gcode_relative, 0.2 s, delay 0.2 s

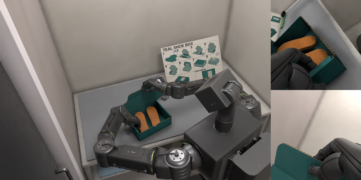R 555 22 284, 57 47 -68, 75 5 66, 0, tips 14 35 104, 18 46 106, 4 43 103, -11 40 102, -22 40 91. L 514 135 62, 2 14 -99, 7 99 14, 19, tips 12 -23 104, 17 -54 106, 3 -55 105, -10 -57 102, -24 -57 92. Base. Camera -301 579 1203, 64 -38 -67, -57 -81 -9

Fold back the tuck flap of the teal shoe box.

T2 G91 G1 X-0.4 Y-0.1 Z-6.5 A0.0 B0.0 C0.0 S6.4
T2 M100 (thumb) 0.1 -3.2 0.1
T2 M100 (index) 0.0 -1.7 0.2
T2 M100 (middle) 0.0 3.3 0.0
T2 M100 (ring) 0.0 2.6 0.0
T2 M100 (little) -0.8 3.6 0.0
